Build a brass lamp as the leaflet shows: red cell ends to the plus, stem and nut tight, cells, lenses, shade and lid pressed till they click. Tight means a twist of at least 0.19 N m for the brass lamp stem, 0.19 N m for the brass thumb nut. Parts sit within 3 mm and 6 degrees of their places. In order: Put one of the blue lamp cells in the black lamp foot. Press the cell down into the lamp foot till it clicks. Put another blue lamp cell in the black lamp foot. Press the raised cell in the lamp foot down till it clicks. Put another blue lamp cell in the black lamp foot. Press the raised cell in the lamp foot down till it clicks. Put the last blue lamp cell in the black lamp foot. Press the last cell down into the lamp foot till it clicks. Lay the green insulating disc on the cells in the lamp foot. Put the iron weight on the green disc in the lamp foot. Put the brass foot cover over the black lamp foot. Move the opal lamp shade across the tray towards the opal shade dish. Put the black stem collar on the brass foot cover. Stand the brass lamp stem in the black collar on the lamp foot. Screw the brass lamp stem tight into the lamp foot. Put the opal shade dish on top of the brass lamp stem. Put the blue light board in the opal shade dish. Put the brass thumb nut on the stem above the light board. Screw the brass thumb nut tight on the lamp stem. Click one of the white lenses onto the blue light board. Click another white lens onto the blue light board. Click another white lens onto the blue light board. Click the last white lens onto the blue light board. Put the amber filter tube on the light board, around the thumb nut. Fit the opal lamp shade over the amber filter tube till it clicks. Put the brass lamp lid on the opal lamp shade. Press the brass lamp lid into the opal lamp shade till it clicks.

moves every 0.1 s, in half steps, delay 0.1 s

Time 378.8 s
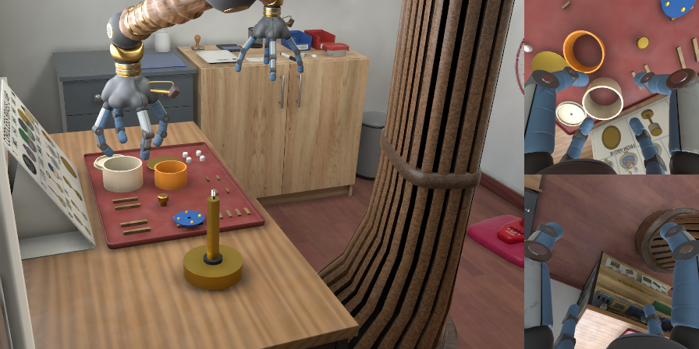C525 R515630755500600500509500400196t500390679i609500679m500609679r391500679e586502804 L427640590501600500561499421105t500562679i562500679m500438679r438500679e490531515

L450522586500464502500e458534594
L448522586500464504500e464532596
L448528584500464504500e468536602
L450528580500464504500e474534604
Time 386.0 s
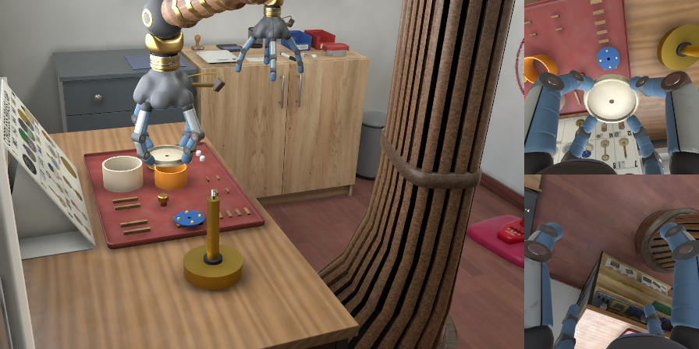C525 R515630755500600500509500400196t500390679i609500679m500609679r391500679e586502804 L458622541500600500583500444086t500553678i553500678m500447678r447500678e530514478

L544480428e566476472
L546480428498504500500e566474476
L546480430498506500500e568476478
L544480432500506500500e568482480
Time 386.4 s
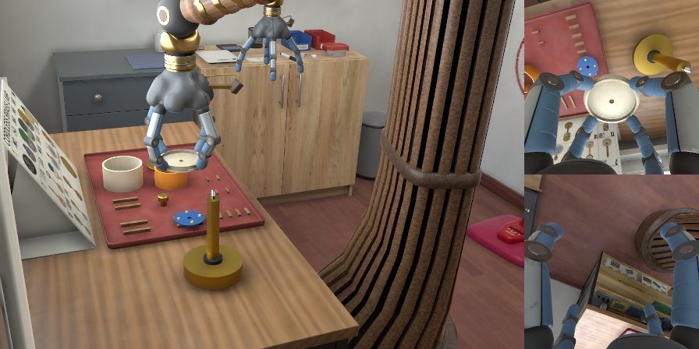C525 R515630755500600500509500400196t500390679i609500679m500609679r391500679e586502804 L468618525500600500580500441086t500553678i553500678m500447678r447500678e546509471

L544480430500504498500e568484482
L544482430500504498500e566484486
L544484430500504500500e566482490
L542490434500504500500
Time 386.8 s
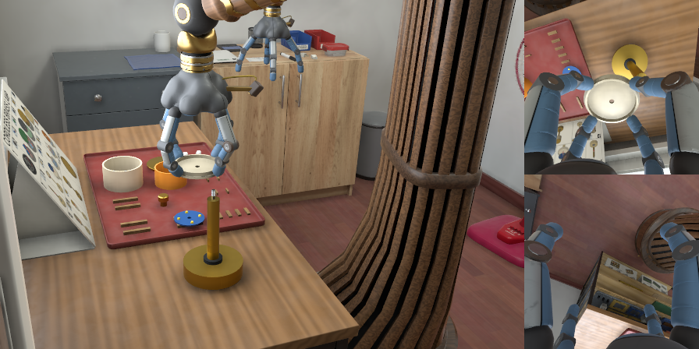C525 R515630755500600500509500400196t500390679i609500679m500609679r391500679e586502804 L477614510500600500578500438086t500553678i553500678m500447678r447500678e562505467

L538496442500504498500
L526500460
L512500482i497501499
L504500498498500500500
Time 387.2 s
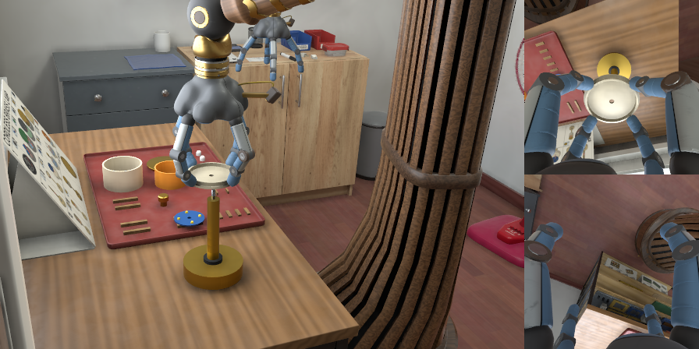C525 R515630755500600500509500400196t500390679i609500679m500609679r391500679e586502804 L484613499500600501577500436086t500553678i553500678m500447678r447500678e574504466

hold
hold
L506510496
L508522490
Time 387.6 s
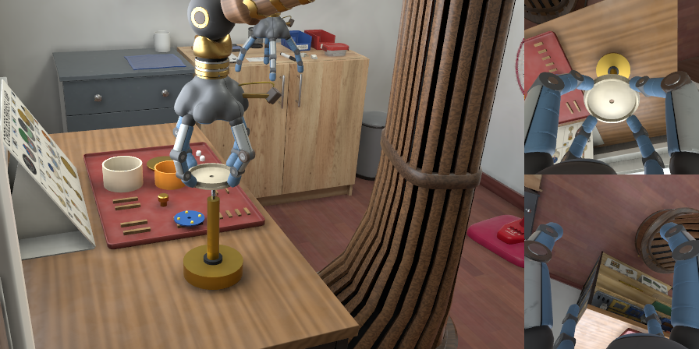C525 R515630755500600500509500400196t500390679i609500679m500609679r391500679e586502804 L484614499500600500577500436086t500553678i553500678m500447678r447500678e574504466

L506516492
hold
hold
hold
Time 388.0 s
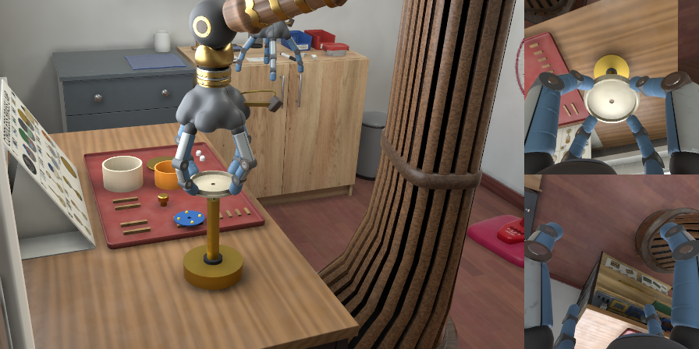C525 R515630754500600500509500400196t500390679i609500679m500609679r391500679e586502804 L485617497500600500577500436086t500553678i553500678m500448678r447500678e575506465

hold
L502500500
hold
L502504500
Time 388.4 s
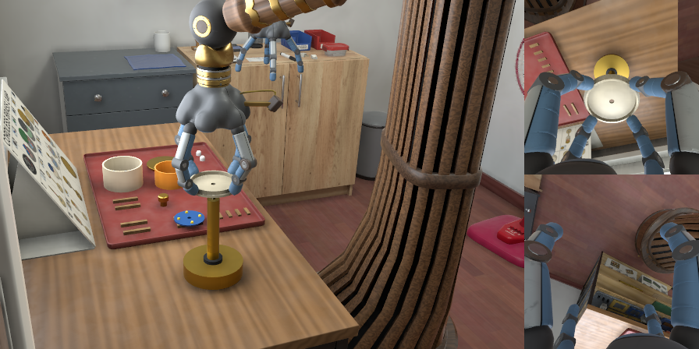C525 R515630755500600500509500400196t500390679i609500679m500609679r391500679e586502804 L485617498500600500577500436086t500553678i553500678m500448678r447500678e575506465

L502506500
L502508502
L502508502e494500500
L502508500
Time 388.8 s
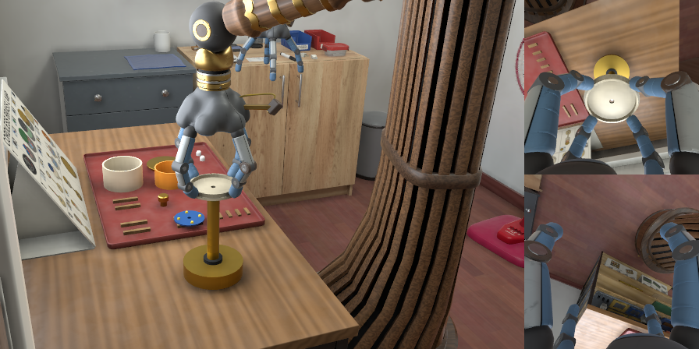C525 R515630755500600500509500400196t500390679i609500679m500609679r391500679e586502804 L485618498501600500577500436086t500553678i553500678m500448678r447500678e575507465

L502506500
hold
hold
hold
L502504500
